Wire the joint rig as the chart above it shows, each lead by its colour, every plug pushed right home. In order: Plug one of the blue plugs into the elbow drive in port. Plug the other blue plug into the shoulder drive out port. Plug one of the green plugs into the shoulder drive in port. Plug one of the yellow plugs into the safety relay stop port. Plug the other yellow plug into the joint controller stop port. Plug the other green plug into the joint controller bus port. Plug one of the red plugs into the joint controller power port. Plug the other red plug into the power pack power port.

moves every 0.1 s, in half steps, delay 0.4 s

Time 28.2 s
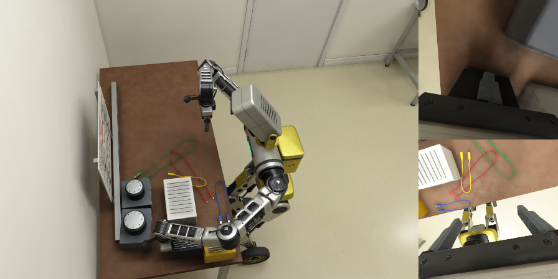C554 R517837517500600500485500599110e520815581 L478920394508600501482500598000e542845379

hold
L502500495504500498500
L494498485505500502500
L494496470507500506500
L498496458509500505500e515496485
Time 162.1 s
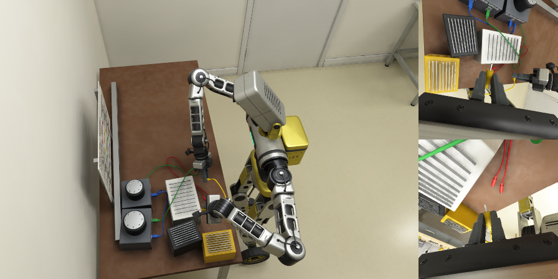C554 R522890465520587454542535584012e508797546 L519856410473588538494459591012e597824358

R503502477510486513500 L542540480500500496500
R503502477510486513500 L547538483498498496500
R504504479510484513500 L553538487498498496500
R504506479510484513500 L558540489498498496500
R503510477510486513500e517496447 L562540487500498496500
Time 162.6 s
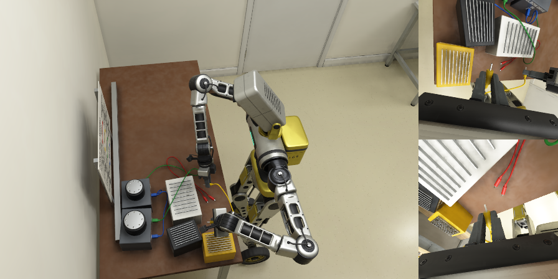C554 R524890458514593465525530592012e511792532 L529868403479589539491458590012e609823359

R502514478512486512500 L563540489500498494500
R500520478512486512500e509514455 L562540492e550488527
R502524478510484513500e504526462 L556542494498500496500
R501528476510484513500e502534462 L548542495498500496500
R498532475510486513500e502540462 L540546496498498494500
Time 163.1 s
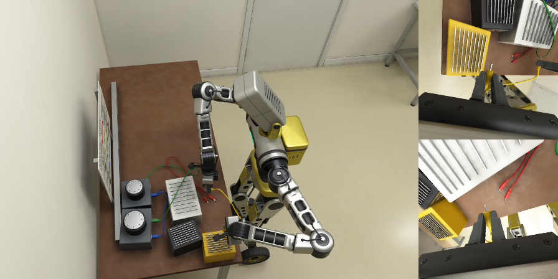C554 R525892452506597476509523597012e515790519 L544879399481590538488459590012e624820364

R498534475510486513500e502544464 L530550498494498496500
R499534477510486513500e505544465 L524554501490500496500
R499534477510486513500e506546467 L521558504487502495500
R500532478509486511500e504546472 L515558505487502495500
R499528481506488510500e502544478 L507552506488500496500
